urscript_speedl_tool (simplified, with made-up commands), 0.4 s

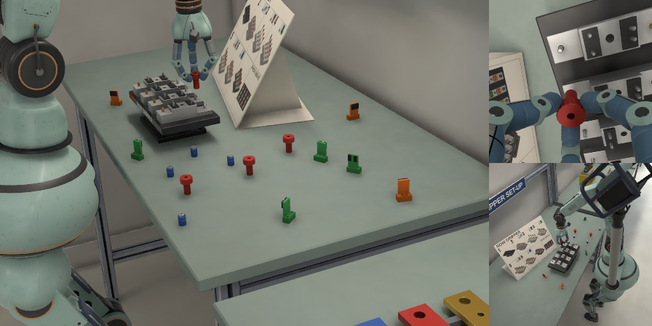R -148 583 1711, 1 100 -1, -93 1 37, 20, tips 0 -18 146, 16 9 146, -15 9 146. Base. Camera 724, -3 43 90, 100 6 0

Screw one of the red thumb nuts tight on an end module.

speedl(in_tool([-0.138, 0.123, -0.001, 0.00, 0.00, -1.38]), a=5)
rq_move(247)
set_thumb([0.000, 0.000, 0.000])
set_index([0.000, 0.000, 0.000])
set_middle([0.000, 0.000, 0.000])
set_base([0.000, 0.000, 0.000])
